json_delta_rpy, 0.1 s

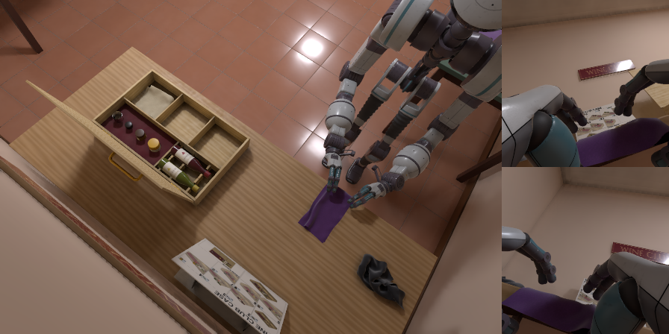R 639 -41 814, 82 40 -40, 44 -1 90, 82, tips 21 8 153, 30 111 155, 6 109 155. L 642 62 814, 80 -45 -40, -45 1 -90, 82, tips 21 -8 153, 29 -111 154, 6 -109 155. Base. Camera 1336 -141 2197, -37 -17 -91, -58 81 8

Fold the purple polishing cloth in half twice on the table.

{"right": {"position": {"x": -2.1, "y": -0.2, "z": 1.1}, "grip": 0.63, "thumb": {"thumb_x": 0.0, "thumb_y": 1.1, "thumb_z": 0.0}, "middle": {"middle_x": 0.0, "middle_y": -1.0, "middle_z": 0.0}}, "left": {"position": {"x": -2.6, "y": 0.2, "z": 0.8}, "grip": 0.61}}
